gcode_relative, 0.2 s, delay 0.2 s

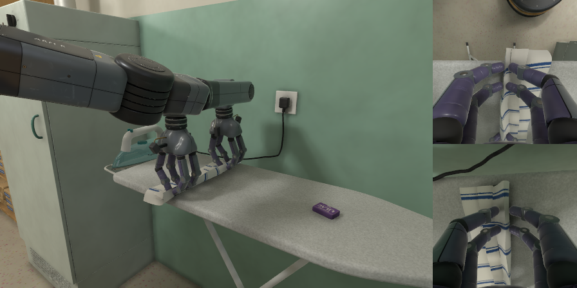R 838 -273 909, 16 0 -99, -3 -100 0, 17, tips 22 -19 175, 22 18 175, -22 17 175, -22 -18 175. L 577 -268 907, 0 0 -100, 2 100 0, 5, tips 22 15 173, 22 -10 172, -22 -11 172, -22 11 172. Camera 67 -763 1240, 79 55 -27, 58 -82 1

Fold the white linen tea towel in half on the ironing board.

T1 G91 G1 X0.0 Y0.2 Z-0.4 A0.0 B0.0 C0.0 S12.2
T1 M100 (thumb) 0.0 1.2 0.7
T1 M100 (index) 0.0 0.2 0.5
T1 M100 (middle) 0.0 0.8 0.5
T1 M100 (ring) 0.0 0.0 0.5
T2 G91 G1 X0.2 Y-0.5 Z-1.5 A0.0 B0.0 C0.0 S12.1
T2 M100 (thumb) 0.0 -3.6 -2.1
T2 M100 (index) 0.0 9.2 -2.9
T2 M100 (middle) 0.0 6.4 -2.8
T2 M100 (ring) 0.0 -6.5 -2.8
